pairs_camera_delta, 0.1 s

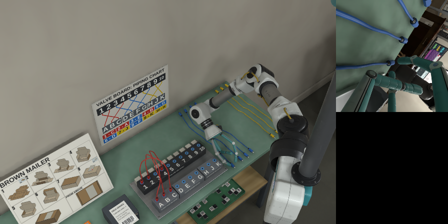R 305 245 1861, 52 85 -13, 27 -30 -91, 50, tips 0 53 154, 17 10 200, -17 10 200. Base. Camera 1565, -2 -67 -74

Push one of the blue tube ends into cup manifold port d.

position x=+1 y=+8 z=+8 rotation rx=+0.2 ry=+0.2 rz=+0.4 index index_x=+0 index_y=+0 index_z=+0 middle middle_x=+0 middle_y=+0 middle_z=+0 | base forward=+0 left=+0 turn_left=+0.0
